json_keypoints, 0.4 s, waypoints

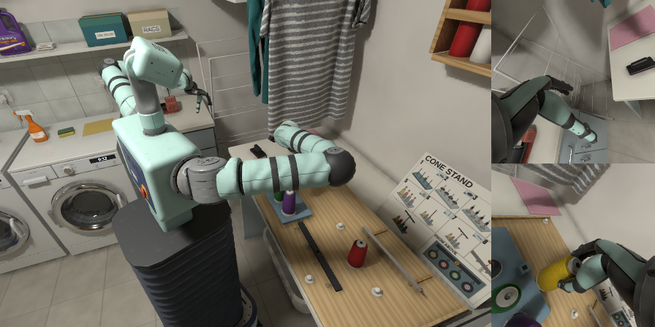R 476 -142 220, 0 0 -100, 100 2 0, 37, tips 13 14 105, 20 65 106, 5 64 105. L 382 442 290, 0 0 -100, -94 -34 0, 81, tips 13 10 103, 18 -89 104, 3 -90 105. Base. Camera -172 -702 861, 45 66 -60, 80 -60 -6
{"right": {"points": [476.6, -141.5, 340.3, 447.4, -142.6, 220.4, 504.9, -141.2, 220.2], "thumb": [12.6, 14.2, 104.5], "index": [20.1, 64.8, 105.5], "middle": [5.2, 63.7, 105.1]}, "left": {"points": [382.5, 442.4, 409.6, 335.1, 425.0, 289.7, 429.5, 459.7, 289.5], "thumb": [12.7, 10.4, 103.3], "index": [17.8, -89.0, 104.3], "middle": [3.4, -89.5, 105.2]}, "base": [0.0, 0.0, 0.000]}

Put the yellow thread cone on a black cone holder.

{"right": {"points": [467.3, -3.1, 390.7, 445.7, -3.9, 270.7, 488.5, -2.8, 270.7], "thumb": [13.8, 31.8, 101.3], "index": [19.0, 55.2, 104.1], "middle": [5.1, 55.1, 102.8]}, "left": {"points": [382.2, 442.9, 409.9, 334.8, 425.4, 290.0, 429.2, 460.0, 289.8], "thumb": [12.7, 10.3, 103.3]}}
